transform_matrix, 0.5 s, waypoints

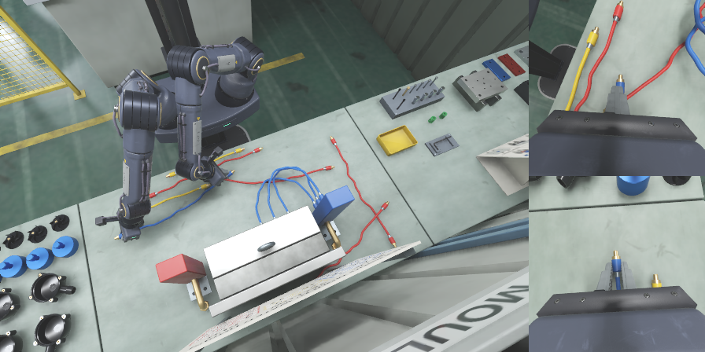R 461 -444 33, 2 -56 -83, -100 -4 0, 15. L 372 -22 31, -13 48 -87, 96 27 0, 0. Base. Camera 821 -54 1019, -35 16 -92, 39 92 1
right matrix: 0.031 -0.999 0.017 0.461 -0.828 -0.035 -0.560 -0.444 0.560 0.003 -0.828 0.033; gripper: 0.015
left matrix: -0.238 0.962 -0.133 0.372 0.832 0.273 0.482 -0.022 0.500 0.004 -0.866 0.031; gripper: 0.000
base: 0.000 0.000 0.000

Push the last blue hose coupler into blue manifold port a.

right matrix: 0.030 -0.999 0.017 0.461 -0.828 -0.035 -0.560 -0.445 0.560 0.003 -0.828 0.033; gripper: 0.000
left matrix: -0.235 0.962 -0.138 0.371 0.835 0.272 0.478 -0.022 0.497 -0.003 -0.868 0.027; gripper: 0.026
